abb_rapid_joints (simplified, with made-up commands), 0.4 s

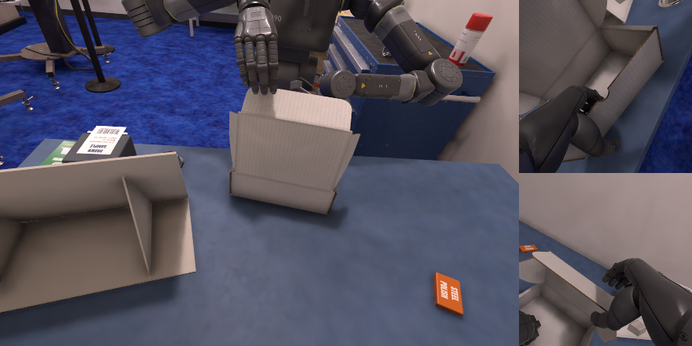R joints 81 22 -66 108 39 -80 67, 521 30 269, 26 24 -94, 93 21 31, 57, tips 15 11 125, 21 83 125, 4 83 125, -12 83 122, -27 86 109. L joints 52 45 -70 117 34 -70 52, 438 129 18, -3 1 -100, -95 31 3, 57, tips 15 -11 124, 21 -83 125, 4 -83 125, -13 -84 122, -28 -85 109. Torso joints 301. Base. Camera 1017 109 503, -72 -11 -69, -23 97 8
T_ROB_R: MoveAbsJ [80.6,22.1,-66.2,108.3,38.8,-80.4,66.9], v10, fine, tool0;
T_ROB_R: g_MoveTo 57.1;
T_ROB_R: Set_thumb [15.0,10.6,124.5];
T_ROB_R: Set_index [20.9,82.8,125.3];
T_ROB_R: Set_middle [4.1,82.5,125.1];
T_ROB_R: Set_ring [-12.2,83.1,121.7];
T_ROB_R: Set_little [-27.1,85.8,108.9];
T_ROB_L: MoveAbsJ [52.1,45.5,-70.3,117.2,34.5,-70.0,52.0], v10, fine, tool0;
T_ROB_L: g_MoveTo 57.0;
T_ROB_L: Set_thumb [14.9,-10.9,124.3];
T_ROB_L: Set_index [20.9,-82.8,125.2];
T_ROB_L: Set_middle [4.1,-83.0,125.0];
T_ROB_L: Set_ring [-12.8,-83.7,121.7];
T_ROB_L: Set_little [-27.7,-85.3,109.1];
Set_torso [301.1];
Set_base [0.0,0.0,0.0];

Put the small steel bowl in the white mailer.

T_ROB_R: MoveAbsJ [81.0,25.3,-64.4,111.7,41.1,-81.6,66.2], v60, fine, tool0;
T_ROB_R: g_MoveTo 66.1;
T_ROB_R: Set_thumb [15.0,4.6,124.5];
T_ROB_R: Set_index [21.0,88.8,125.3];
T_ROB_R: Set_middle [4.1,89.5,125.1];
T_ROB_R: Set_ring [-12.2,90.1,121.7];
T_ROB_R: Set_little [-27.1,90.8,108.9];
T_ROB_L: MoveAbsJ [53.8,45.4,-69.7,117.8,38.1,-73.1,51.2], v30, fine, tool0;
T_ROB_L: g_MoveTo 66.6;
T_ROB_L: Set_thumb [14.9,-4.9,124.3];
T_ROB_L: Set_index [21.9,-82.8,126.2];
T_ROB_L: Set_middle [3.1,-98.0,127.0];
T_ROB_L: Set_ring [-12.8,-89.7,121.7];
T_ROB_L: Set_little [-26.7,-88.3,109.0];
Set_base [0.0,0.1,0.0];
